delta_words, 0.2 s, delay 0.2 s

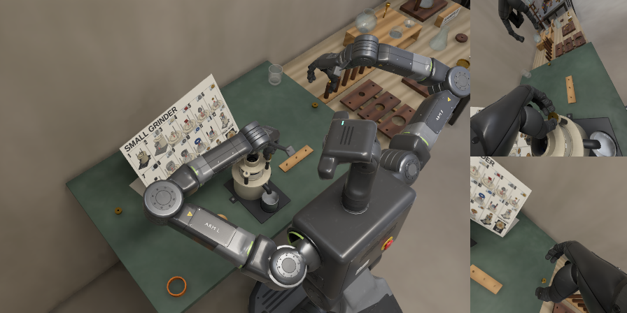R 277 986 983, 0 100 0, -71 0 71, 60, tips 15 9 125, 24 84 126, 6 84 126, -10 41 66, -21 39 60. L 99 1083 770, -1 100 0, -43 -1 -90, 12, tips 16 -33 124, 23 -60 126, 6 -60 125, -10 -40 66, -22 -39 59. Base. Camera 2078, -1 82 57, 100 1 0

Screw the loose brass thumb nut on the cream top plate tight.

R right 0 tipaway 0 open 1t500500500i500500500m500500500r500500499l500500500 L down 4 cw 46 open 1t497500500i500501499m501498502r500500500l500500500 B500500500
